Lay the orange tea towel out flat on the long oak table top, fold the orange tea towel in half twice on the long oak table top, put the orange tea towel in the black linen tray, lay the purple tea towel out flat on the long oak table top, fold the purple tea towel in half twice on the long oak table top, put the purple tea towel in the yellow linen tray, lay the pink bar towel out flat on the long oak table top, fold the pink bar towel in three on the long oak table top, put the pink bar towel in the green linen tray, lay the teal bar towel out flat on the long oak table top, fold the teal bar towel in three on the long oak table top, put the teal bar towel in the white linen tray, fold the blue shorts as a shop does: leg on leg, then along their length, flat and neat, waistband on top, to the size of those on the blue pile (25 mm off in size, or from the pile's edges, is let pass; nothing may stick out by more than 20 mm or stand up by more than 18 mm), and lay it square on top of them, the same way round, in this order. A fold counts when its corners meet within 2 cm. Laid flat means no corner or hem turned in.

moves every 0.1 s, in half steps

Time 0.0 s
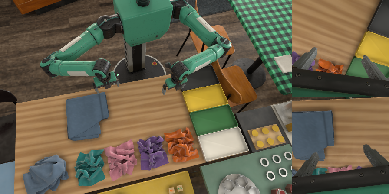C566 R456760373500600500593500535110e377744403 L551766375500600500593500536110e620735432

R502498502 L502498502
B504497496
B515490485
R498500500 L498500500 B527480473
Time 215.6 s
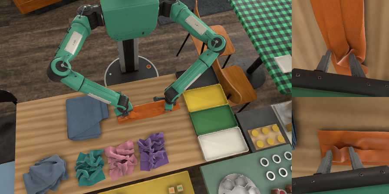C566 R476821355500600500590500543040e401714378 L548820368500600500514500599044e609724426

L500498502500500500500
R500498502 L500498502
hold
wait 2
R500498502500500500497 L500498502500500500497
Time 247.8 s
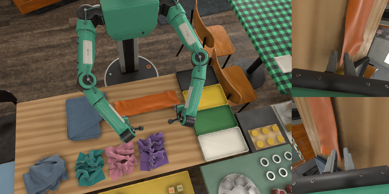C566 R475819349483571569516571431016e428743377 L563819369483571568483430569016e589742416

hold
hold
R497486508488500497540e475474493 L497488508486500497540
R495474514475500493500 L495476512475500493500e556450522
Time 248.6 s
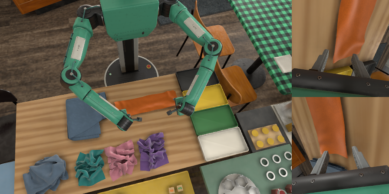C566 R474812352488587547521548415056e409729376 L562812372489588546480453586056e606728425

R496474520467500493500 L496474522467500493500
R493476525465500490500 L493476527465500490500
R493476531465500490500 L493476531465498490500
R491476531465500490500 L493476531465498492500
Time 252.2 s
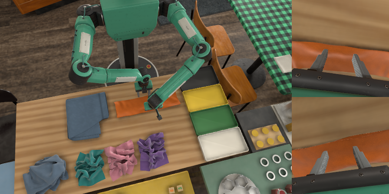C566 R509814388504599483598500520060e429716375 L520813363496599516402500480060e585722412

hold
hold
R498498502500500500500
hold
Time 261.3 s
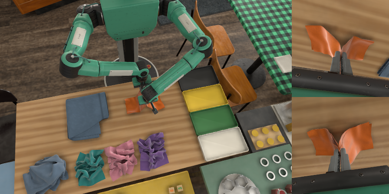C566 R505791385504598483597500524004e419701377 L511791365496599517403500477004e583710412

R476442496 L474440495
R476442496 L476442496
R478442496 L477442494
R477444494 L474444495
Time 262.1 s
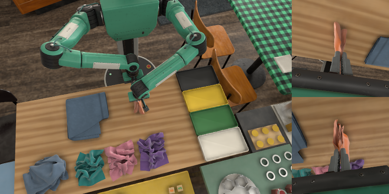C566 R492772382504598483597500524004e401691383 L497772361496598517403500477004e571701410

R451478491 L453478491
R455480492 L453478491
R455482492 L453480491
R459480492 L457478492
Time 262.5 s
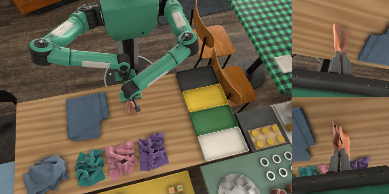C566 R481768379505598483597500524004e389690387 L487767359496598517403500477004e561700408

R474486495 L474486495
R492494501 L492494501
hold
hold
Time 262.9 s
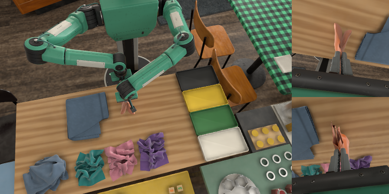C566 R477766378504598483597500524004e385690389 L483766358496598517403500477004e557699408

hold
hold
hold
R502498502
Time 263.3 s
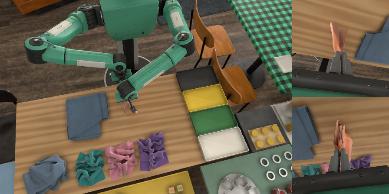C566 R477766378504598483597500524004e385690389 L483766358496598517403500477004e557699408

L504496504
hold
hold
hold
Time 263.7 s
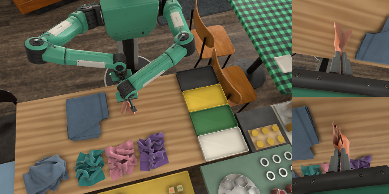C566 R478766378504598483597500524004e385690389 L483766358496598517403500477004e557699408

hold
L502498502
hold
hold
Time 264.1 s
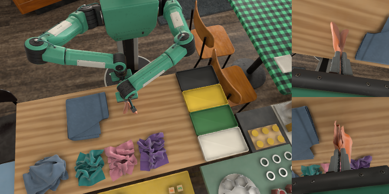C566 R478766378504598483597500524004e385690389 L483766358496598517403500477004e557699408

hold
hold
hold
hold
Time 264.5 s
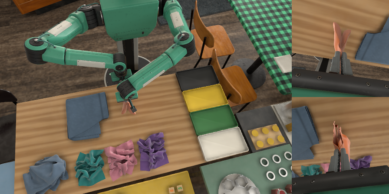C566 R478766378504598483597500524004e385690389 L483766358496598517403500477004e557699408

hold
hold
hold
hold
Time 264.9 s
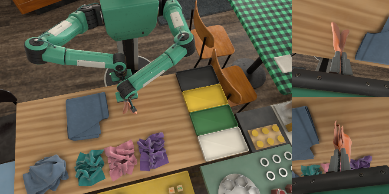C566 R478766378504598483597500524004e385690389 L483766358496598517403500477004e557699408

hold
hold
hold
hold
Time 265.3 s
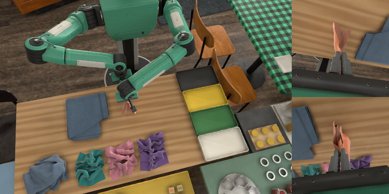C566 R478766378504598483597500524004e385690389 L483766358496598517403500477004e557699408

hold
hold
hold
R517512508500500504500 L518512506500500502500
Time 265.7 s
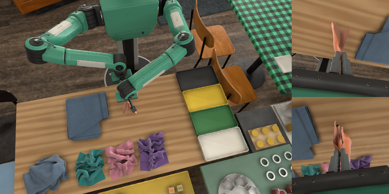C566 R478766378504598483597500524004e385690389 L483766358496598517403500477004e557699408

R533526513499500506500 L535526510499500506500
R545532514497500508500e565500476 L545534510497500508500
R545530514497500506500e564500478 L545532510497500508500
R537524514497500506500 L539524510497500506500
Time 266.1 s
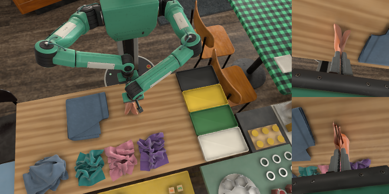C566 R486773380499598482597505524004e398690384 L491773360491598516403495477004e568702409

R531518513499500508500 L533518509497500506500
R531516513499500508500 L533516509497500508500
R535516511497500508500 L537514508499500508500
R535516511497500508500 L537514508499500508500
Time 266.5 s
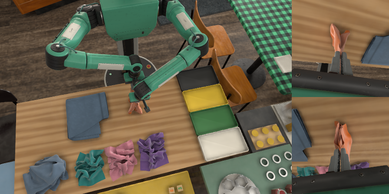C566 R493777382494598480597511524004e410691381 L498777361486598515403490477004e577705411

R535518511499500508500 L535516510497500508500
R537522512499500510500 L537522512497500510500
R541528512497500514500 L539526512497500514500
R543532514496500516500 L543530510496500516500
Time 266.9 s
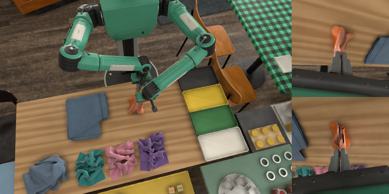C566 R501782384486597479595518523004e424693380 L506782363478597513404482477004e588709415

R541532514496500516500e586514502 L543532508494500516500
R539532514496500516500 L541532510494500516500
R537534516497500514500 L541532512496500516500
R535534513497500514500 L537532510497500514500
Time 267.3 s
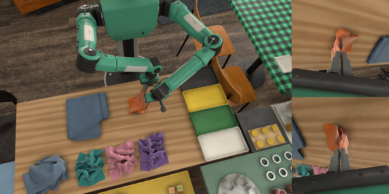C566 R510790387476594476593530523004e442696380 L515789365467594510407470478004e601716421

R531532511497500514500 L533532507497500514500
R529534511497500514500 L531532507495500514500
R527534511497500514500 L529534507495500514500
R527534511497500514500 L529534507497500514500
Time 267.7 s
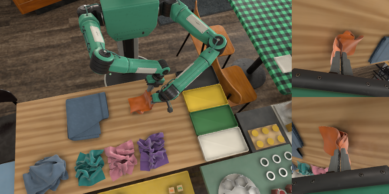C566 R517797388466590474589540522004e457702383 L522797367458590508411460479004e609724427

R527532511497500514500 L531532507497498514500
R527532509497500514500 L532532505495498514500
R527532509497500514500 L531532507495500514500
R527532511497500514500e552552519 L531532507497500514500
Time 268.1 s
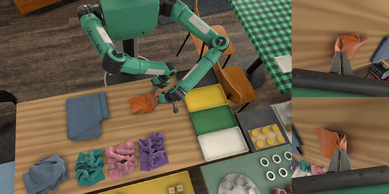C566 R524804390457585471584550520004e470709387 L529804369449586505415451480004e616732434

R527532513497500514500e543564516 L529530507497500514500
R527532513497500514500e546558523 L527530507495500514500
R527532511497500514500e551552529 L526532505494500516500
R529532511496500516500e549560531 L529532507496500516500e509524515
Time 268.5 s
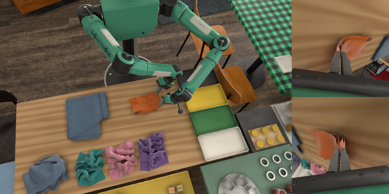C566 R530812392448580469579559519004e480720392 L536812370440580504421441481004e621740440

R529530511496500516500e543568532 L531530507496500516500e515534530
R527528509497500514500e535570532 L531524507495498514500
R527522509499500512500e521590528 L529520507495498512500
R525520509499500510500e505614527 L527518507497500512500
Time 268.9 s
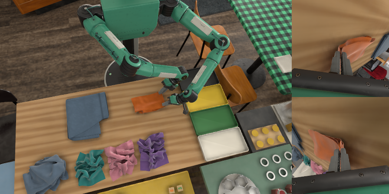C566 R538817393440573467572567518004e487736398 L543818372432573501428433483004e625746447

R512514505497500508500e500594522 L525518507497500510500
R500506502498500504500e501544512 L516512506497500506500
hold
R496498502
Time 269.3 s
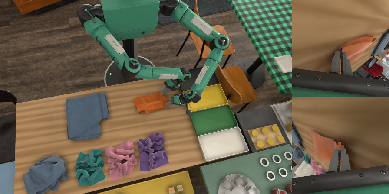C566 R540819394438571466570569517004e487747401 L547821373428570500431429484004e626749450

hold
hold
R496498502500500500514 L500498498500500500514
hold
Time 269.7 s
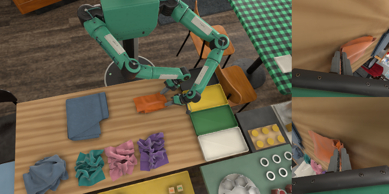C566 R540820394438571466570569517016e487748401 L547821373428570500431429483008e626749450

L496498502
hold
R496498500
hold
hold
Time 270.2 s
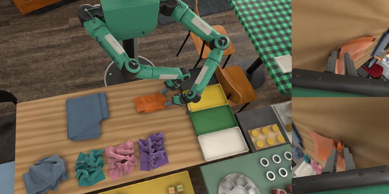C566 R539820394438571466570569517018e487748401 L547821373428570500431429484018e626749450

hold
hold
hold
R496498500 L496496500
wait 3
R506492503503502492500 L508490505500500496500
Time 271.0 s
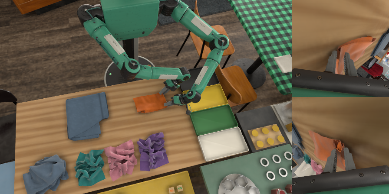C566 R539820394438571466570569517018e487747401 L546820373428570500431429483018e626749450

R514484505505502486500 L518484506503500494500
R516480504504500482500 L522478506503500494500
R516484504504500482500 L520480506501500494500
R510488503 L512486503
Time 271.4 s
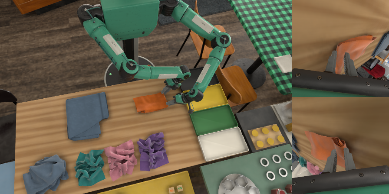C566 R543817394446579469578560519018e484745398 L551817374431573501428432483018e628745451

L502494502500500498500
hold
hold
R488486501503500488540 L496486496503500488540
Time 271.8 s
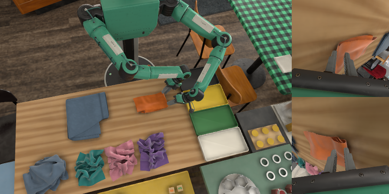C566 R543816394447579470578559519018e484745398 L551817374432573501428433482018e628745452

R476474502504500476540 L497474492506500478540
R468466501507502473540e433470449 L495468489507500475532
R470464503507502473540e436460454 L497468490507500473500
R473464507507500473526e436464459 L501468490507502473500
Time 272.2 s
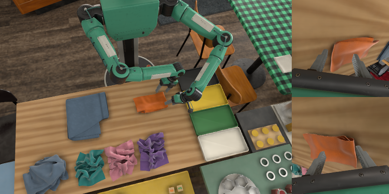C566 R538810394463589473588543520084e471738388 L551811371445584505417447480060e626736445

R471466505509500475500 L499470494505502474500
R450476495510502479500 L490476503502500476500
R427486485510502485500 L479486514500498478500
R418490478511502487500 L472488515498498480500
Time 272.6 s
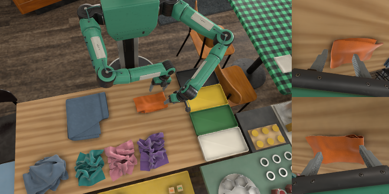C566 R528805393478595479594527522090e453735380 L550806371461592507410463479060e623728440

R420492476511502489500 L470488517496498480500
R420494478511502489500 L472488517496498480500
R419494482511500489500 L474488518496498480500
R418494480511500489500 L474488518498498478500
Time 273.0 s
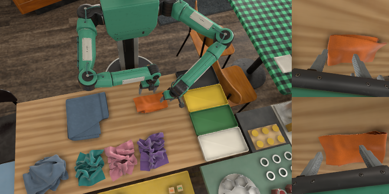C566 R511804388486598487596517523090e429735376 L544804375475597503405477478060e619722436

R418492476511502489500 L472488517498500478500
R420492476511502489500e388520511 L474488518498500480500
R420492478511502489500e390524517 L474488518498498480500
R420494478511502489500 L476488518496498480500
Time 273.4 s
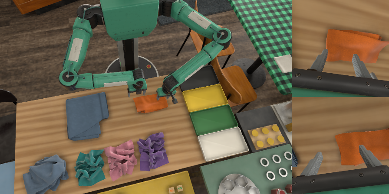C566 R494802383495600495597506523090e405738378 L538802378491600502403491477060e613716431

R426492479509502489500 L476488518498498480500e465472472
R453494489 L485490511499500488500e474478479
R484498498502500498500
hold
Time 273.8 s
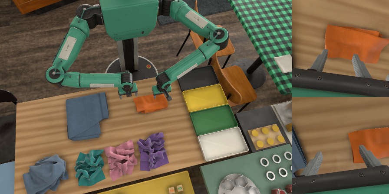C566 R483801380500600500597500523090e391737382 L535800380500600500403500477060e608711427

hold
R500498502
hold
R480498504 L500514504
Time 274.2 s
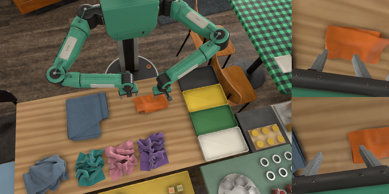C566 R484802380500600500597500523090e391737382 L535801380500600500403500477060e608712427

R447496505 L505546507
R421498504 L509568511
R413500507 L509574511
R433500507 L509558509
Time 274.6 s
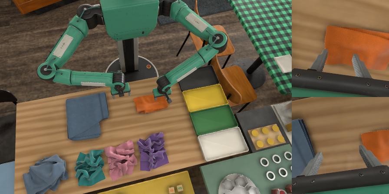C566 R469802381500600500597500523090e377736388 L537813382500600501403500477060e608719426

R467500505 L506528505
hold
hold
hold
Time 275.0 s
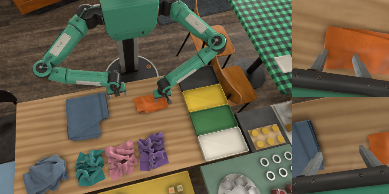C566 R465802381500600500597500523090e373736390 L538817382500600500403500477060e608721426

hold
hold
R502498502
L502498502
R502498502
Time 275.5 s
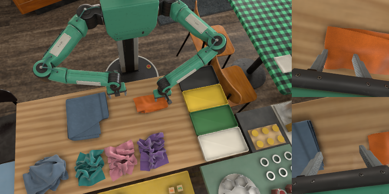C566 R465802381500600500597500523090e373736390 L538817382500600500403500477060e609721426

hold
hold
L500508504
L502518504
L502524504
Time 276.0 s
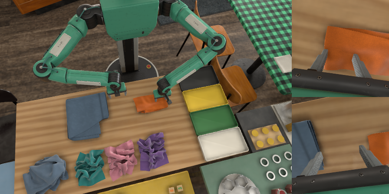C566 R465802381500600500597500523090e373736390 L538819382500600500403500477060e608722426

L500524504
L500522504
L502520504e494508495
L502512502
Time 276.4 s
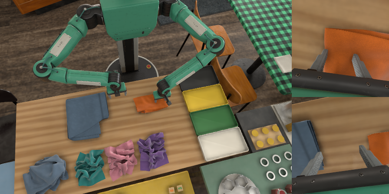C566 R465802381500600500597500523090e373736390 L538824383500600500403500477060e608725426

L500504502
hold
hold
L500504502500500500497
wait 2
L502504502500500500496
L500504502500500500508
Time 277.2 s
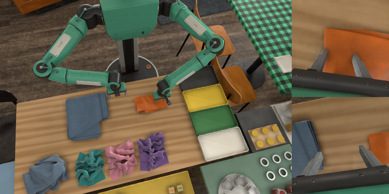C566 R465802381500600500597500523090e373736390 L538824383500600500403500477060e608724425

hold
L502504502500500500508
hold
L500504504500500500508
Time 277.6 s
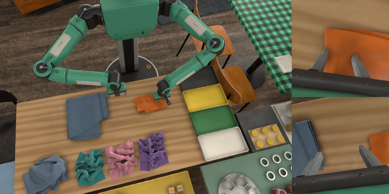C566 R465802381500600500597500523090e373736390 L538824383500600500403500477057e608724425

hold
L502504502500500500508
hold
L502504504500500500508
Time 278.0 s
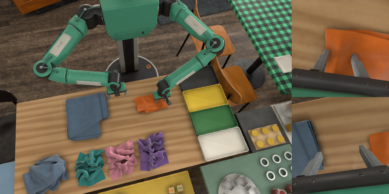C566 R465802381500600500597500523090e373736390 L538824383500600500403500477054e608724425

hold
L500504502500500500508
hold
L502504502500500500508
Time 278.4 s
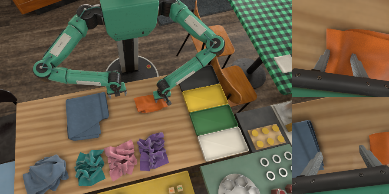C566 R465802381500600500597500523090e373736390 L538824383500600500403500476051e608724425

hold
L502504504500500500508
hold
L500504502500500500508
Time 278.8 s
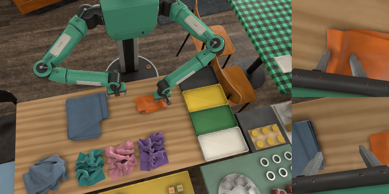C566 R465802381500600500597500523090e373736390 L538824383500600500403500476048e608724426

hold
L500504502500500500508
hold
L502504504500500500508
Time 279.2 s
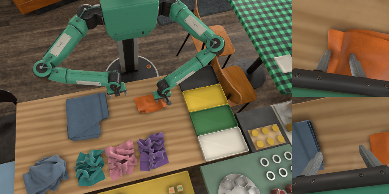C566 R465802381500600500597500523090e373736390 L538824383500600500403500476045e608724426

hold
L502504502500500500508
hold
L500504502500500500508
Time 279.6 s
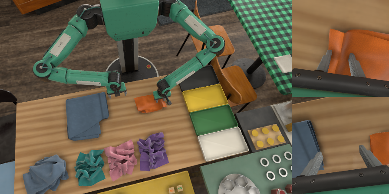C566 R465802381500600500597500523090e373736390 L538824383500600499403500476042e608724426

hold
L502504502500502500508
hold
L502504504500500500508
